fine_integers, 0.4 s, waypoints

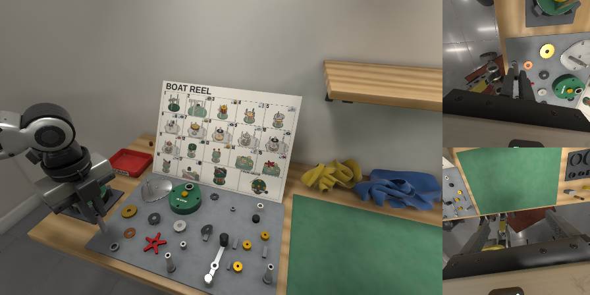R 370 -330 362, 0 0 -100, 0 -100 0, 110. L 344 339 109, 0 0 -100, 93 -38 0, 11. Base. Head 13 36. Camera 125 20 484, 79 18 -58, 23 -97 0
36973,-33032,36236,-31411,3,0,11000,34404,33926,10906,26036,17538,-20,1081,0,0,0,2286,6213

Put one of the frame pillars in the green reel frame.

36994,-33006,36268,-31414,-2,1,11000,41525,46369,19010,23352,21022,0,15,-9,4,1,2283,6208
